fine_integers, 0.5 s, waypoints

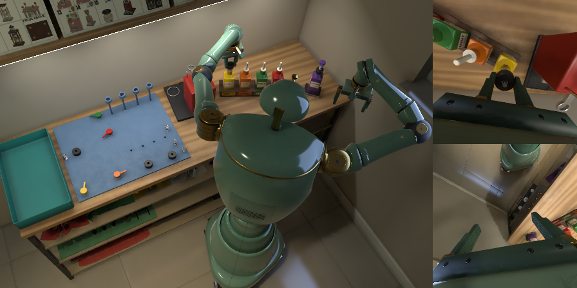R 397 -261 1186, 0 0 -100, 0 100 0, 110. L 618 326 1002, 0 0 -100, -60 80 0, 37. Base. Camera -797 -26 2451, 53 15 -83, 33 -94 4
39672,-26074,118593,0,31405,-35,11000,61800,32561,100168,9953,-29797,-30,3713,0,0,0

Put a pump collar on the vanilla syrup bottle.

39678,-26052,118587,1,31408,-33,11000,61839,32535,97374,9944,-29810,-46,2712,11,-14,-1
